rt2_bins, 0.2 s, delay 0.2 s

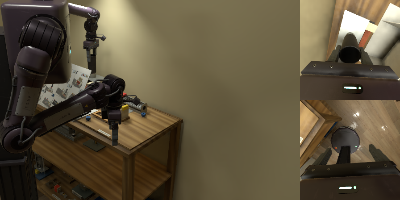R 288 -106 188, 0 0 -100, 0 -100 0, 110. L 229 735 247, 0 0 -100, -58 -82 0, 53. Base. Camera 193 -1067 776, 22 89 -41, 98 -21 6

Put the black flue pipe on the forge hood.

0 128 128 128 128 128 128 0 128 128 125 128 128 128 156 128 128 128
